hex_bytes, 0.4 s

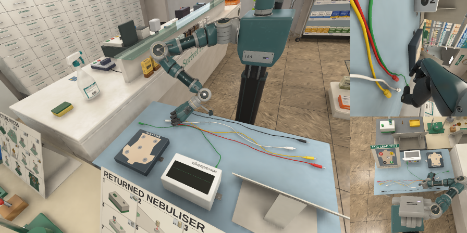R -84 630 694, -69 62 37, -47 0 -88, 16, tips 17 25 106, 17 69 108, 6 44 74, -10 41 66, -22 39 60. Base. Camera 669, -8 66 75, 99 12 0

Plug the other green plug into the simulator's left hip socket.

6D48949877D07EB7C9D61800800800800800800800800800800800800800800800800800800
